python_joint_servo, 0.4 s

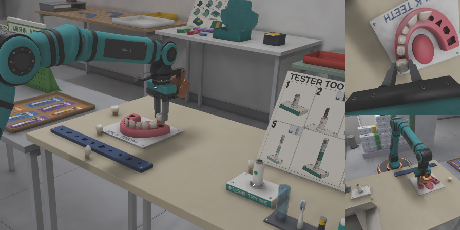R joints -16 23 78 0 78 11, 856 233 872, 0 0 -100, -10 99 0, 31. Camera 93 -993 1404, 52 78 -34, 84 -54 2
arm.servo_j([-0.287, 0.408, 1.368, -0.006, 1.357, 0.187])
arm.gripper.move(0.031)

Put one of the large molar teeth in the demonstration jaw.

arm.servo_j([-0.287, 0.410, 1.380, -0.006, 1.341, 0.186])
arm.gripper.move(0.027)
